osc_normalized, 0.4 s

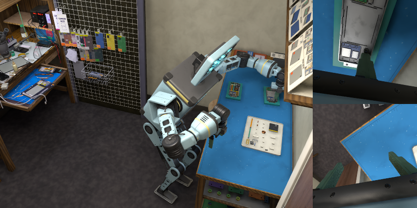R 388 -213 1057, 0 0 -100, 0 100 0, 110. L 467 583 891, 0 1 -100, 91 42 0, 0. Base. Camera 850 -1359 2329, -47 60 -65, 79 61 0

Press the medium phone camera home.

[0.000, 0.000, 0.000, 0.000, 0.000, 0.000, -1.00, -0.003, 0.004, 0.018, 0.000, 0.000, 0.000, 1.00, 0.000, 0.000, 0.000]
